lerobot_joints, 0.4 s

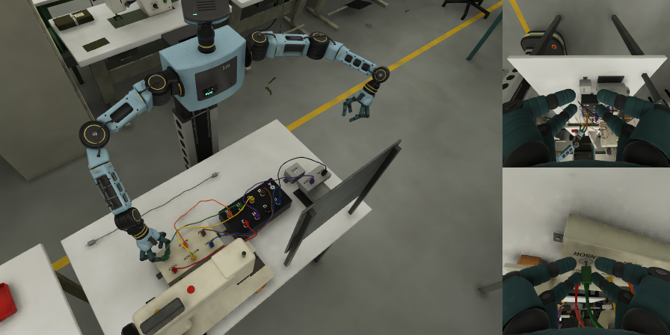R joints 71 84 -109 80 123 -26 -137, 469 -516 82, 49 17 -86, -33 94 -1, 20, tips 19 -19 109, 19 18 108, -19 13 129, -19 -13 129. L joints 80 68 -82 52 -63 95 -17, 479 486 254, 0 -50 -87, 100 -1 1, 24, tips 19 20 109, 19 -20 109, -19 -21 131, -19 21 131. Torso joints 795. Base. Camera 954 -541 1306, -41 38 -83, 61 79 6
{"right_j1.pos": 71.3, "right_j2.pos": 83.6, "right_j3.pos": -109.4, "right_j4.pos": 80.3, "right_j5.pos": 123.1, "right_j6.pos": -25.9, "right_j7.pos": -136.9, "right_grip.pos": 18, "right_thumb_x.pos": 18.6, "right_thumb_y.pos": -18.8, "right_thumb_z.pos": 108.8, "right_index_x.pos": 18.6, "right_index_y.pos": 17.6, "right_index_z.pos": 107.7, "right_middle_x.pos": -18.6, "right_middle_y.pos": 13.4, "right_middle_z.pos": 128.9, "right_ring_x.pos": -18.6, "right_ring_y.pos": -13.3, "right_ring_z.pos": 129.1, "left_j1.pos": 79.8, "left_j2.pos": 68.5, "left_j3.pos": -81.9, "left_j4.pos": 51.6, "left_j5.pos": -63.3, "left_j6.pos": 95.3, "left_j7.pos": -17.3, "left_grip.pos": 21, "left_thumb_x.pos": 18.6, "left_thumb_y.pos": 20.0, "left_thumb_z.pos": 109.2, "left_index_x.pos": 18.6, "left_index_y.pos": -20.1, "left_index_z.pos": 109.3, "left_middle_x.pos": -18.6, "left_middle_y.pos": -21.3, "left_middle_z.pos": 130.9, "left_ring_x.pos": -18.6, "left_ring_y.pos": 21.5, "left_ring_z.pos": 130.6, "t1.pos": 795.0, "forward.pos": 0.0, "left.pos": 0.0, "turn_left.pos": 0.0}

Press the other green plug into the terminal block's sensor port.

{"right_j1.pos": 70.1, "right_j2.pos": 82.6, "right_j3.pos": -109.4, "right_j4.pos": 79.0, "right_j5.pos": 125.1, "right_j6.pos": -25.2, "right_j7.pos": -138.6, "right_grip.pos": 19, "right_thumb_x.pos": 18.6, "right_thumb_y.pos": -18.8, "right_thumb_z.pos": 108.8, "right_index_x.pos": 18.6, "right_index_y.pos": 17.5, "right_index_z.pos": 108.5, "right_middle_x.pos": -18.6, "right_middle_y.pos": -1.8, "right_middle_z.pos": 122.2, "right_ring_x.pos": -18.6, "right_ring_y.pos": 2.1, "right_ring_z.pos": 122.4, "left_j1.pos": 79.8, "left_j2.pos": 68.4, "left_j3.pos": -81.9, "left_j4.pos": 51.5, "left_j5.pos": -63.4, "left_j6.pos": 95.3, "left_j7.pos": -17.3, "left_grip.pos": 21, "left_thumb_x.pos": 18.6, "left_thumb_y.pos": 19.9, "left_thumb_z.pos": 109.2, "left_index_x.pos": 18.6, "left_index_y.pos": -19.7, "left_index_z.pos": 109.3, "left_middle_x.pos": -18.6, "left_middle_y.pos": -21.3, "left_middle_z.pos": 130.2, "left_ring_x.pos": -18.6, "left_ring_y.pos": 21.7, "left_ring_z.pos": 130.3, "t1.pos": 794.9, "forward.pos": -0.1, "left.pos": 0.0, "turn_left.pos": 0.0}
